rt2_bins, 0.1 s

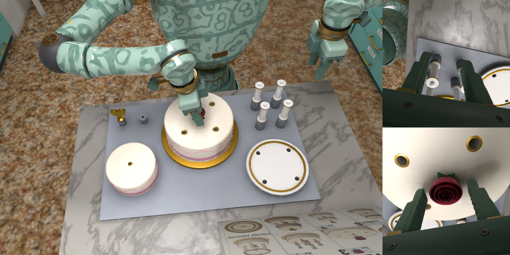R 439 -157 125, 5 20 -98, -98 17 -1, 56. L 430 184 180, 0 0 -100, 98 -18 0, 44. Base. Camera 895 -255 784, -53 9 -84, 26 96 -6

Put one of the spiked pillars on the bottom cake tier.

0 127 130 141 126 129 128 124 128 128 128 128 128 128 153 128 128 128
